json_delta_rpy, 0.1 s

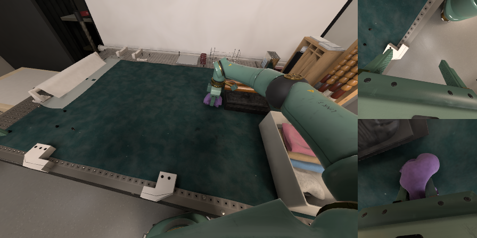R 651 -331 814, 0 0 -100, -87 49 0, 25. L 387 393 1033, 5 0 -100, -100 -1 -5, 106. Base. Camera 174 -17 1290, 63 -15 -76, -22 -97 0

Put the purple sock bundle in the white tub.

{"right": {"position": {"x": 0.2, "y": 0.4, "z": 5.0}, "grip": 0.19}}
